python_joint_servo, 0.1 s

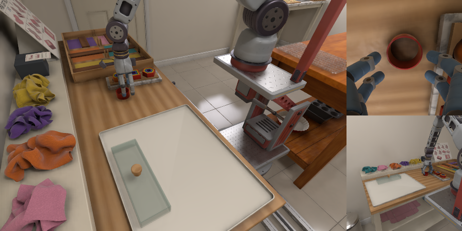R joints 20 47 104 0 29 77, 749 -193 883, 0 0 -100, -13 -99 0, 71, tips 18 -44 147, 18 43 147, -18 43 147, -18 -43 147. Torso joints 504. Base. Camera 914 527 1359, -37 -65 -67, -88 47 4
arm.servo_j([0.356, 0.819, 1.819, 0.001, 0.503, 1.344])
arm.gripper.move(0.071)
arm.move_thumb(0.018, -0.044, 0.147)
arm.move_index(0.018, 0.043, 0.147)
arm.move_middle(-0.018, 0.043, 0.147)
arm.move_ring(-0.018, -0.043, 0.147)
torso.move(0.504)
base.move(0.000, 0.000, 0.000)

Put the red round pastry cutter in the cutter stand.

arm.servo_j([0.356, 0.844, 1.815, 0.002, 0.479, 1.344])
arm.move_index(0.018, 0.042, 0.147)
arm.move_ring(-0.018, -0.044, 0.147)
